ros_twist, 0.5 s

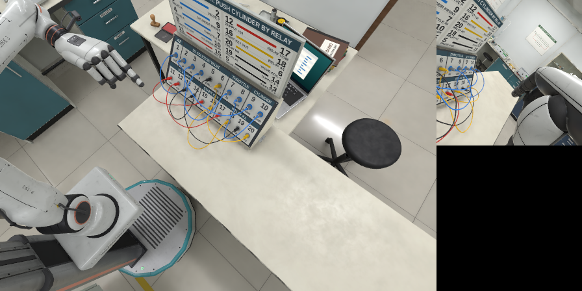R 497 135 348, -1 -45 -89, 32 -85 42, 99, tips 21 -16 175, 22 146 177, 9 62 105, -14 57 94, -30 56 85. Base. Camera 385 -414 892, 24 26 -93, 65 -76 -5

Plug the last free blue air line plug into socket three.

finished: true
